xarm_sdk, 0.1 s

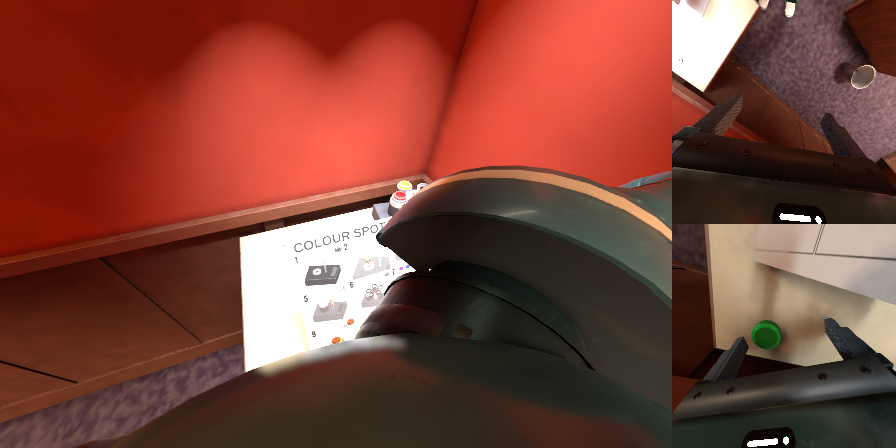R -5 -585 25, -2 0 -100, 100 -6 -2, 108. L 434 165 490, 0 0 -100, 0 100 0, 110. Base. Head -50 44. Camera 82 -63 584, 46 -55 -70, -77 -64 0
right.set_servo_cartesian([-5.0, -584.8, 24.9, -178.8, 0.2, 86.3])
right.set_gripper_position(832)
left.set_servo_cartesian([434.5, 165.4, 489.9, -180.0, 0.0, -180.0])
left.set_gripper_position(850)
base.move(0.0, 0.0, 0.0)
head.move(-50.0, 44.2)

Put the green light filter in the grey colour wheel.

right.set_servo_cartesian([-5.0, -584.8, 16.9, -178.8, 0.3, 86.3])
left.set_servo_cartesian([434.5, 165.3, 489.9, -180.0, 0.0, -180.0])
base.move(0.0, 0.1, 0.0)
